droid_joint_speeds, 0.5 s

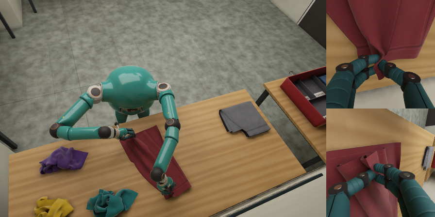R joints 108 66 -52 123 120 -64 -31, 374 12 889, -26 65 -71, -26 66 70, 0, tips 0 -17 143, 12 -5 144, -12 -4 144. L joints 137 37 -103 38 94 -92 -44, 729 218 863, 14 36 -92, -36 89 30, 0, tips 0 4 145, 12 -10 146, -12 -9 145. Torso joints 279. Base. Camera 985 46 2130, -54 12 -83, 10 99 8

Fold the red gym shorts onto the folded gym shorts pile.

[0.53, -0.32, -0.07, -0.19, 0.00, -0.25, 0.42, 1.00, 0.000, 0.000, 0.000, 0.000, 0.000, 0.000, 0.000, 0.000, 0.000, 0.12, 0.23, -0.03, 0.17, 0.17, 0.00, -0.01, 1.00, 0.000, 0.000, 0.000, 0.000, 0.000, 0.000, 0.000, 0.000, 0.000, -0.004, 0.000, 0.000, 0.000]
